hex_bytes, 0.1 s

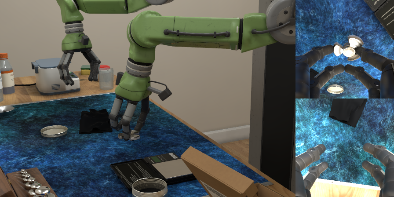R -225 343 1439, 9 98 -15, -85 0 -53, 66, tips 18 -41 147, 18 41 147, -18 41 146, -18 -41 146. L -63 379 1052, -23 97 11, -44 0 -90, 35, tips 18 24 147, 18 -27 146, -18 -7 141, -18 7 141. Camera 439, -1 28 96, 100 2 0

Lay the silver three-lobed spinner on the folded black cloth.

8067FE7FD80080080079F80080080080080080080080080080080080072875F83A800800800D83800800800800800800800800800800800800
